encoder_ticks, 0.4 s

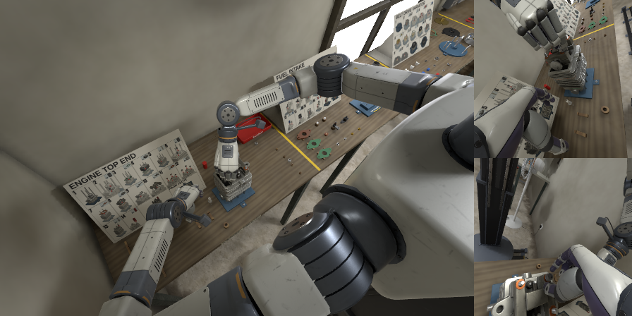R joints 72 0 -98 68 114 -68 -84, 419 132 232, 0 0 -100, -80 61 0, 13, tips 15 27 125, 15 66 126, 6 43 74, -10 41 66, -21 39 60. L joints 20 72 -55 109 72 -29 -19, 417 297 169, 0 1 -100, -67 74 0, 81, tips 15 2 124, 24 -95 125, 6 -95 125, -10 -40 66, -21 -39 59. Torso joints 938. Base. Camera 88 344 950, 44 -31 -84, -58 -82 0
2864,2048,932,2820,3343,1275,1090,13,15,27,125,15,66,126,6,43,74,-10,41,66,-21,39,60,2270,2868,1418,3290,2871,1716,1827,81,15,2,124,24,-95,125,6,-95,125,-10,-40,66,-21,-39,59,938,0,0,2048

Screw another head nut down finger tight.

2837,1988,978,2725,3306,1130,943,13,15,26,125,14,66,126,6,43,74,-10,41,66,-21,39,59,2270,2868,1418,3290,2874,1716,1826,82,15,2,125,24,-95,125,6,-95,125,-10,-40,65,-21,-39,60,938,0,0,2048
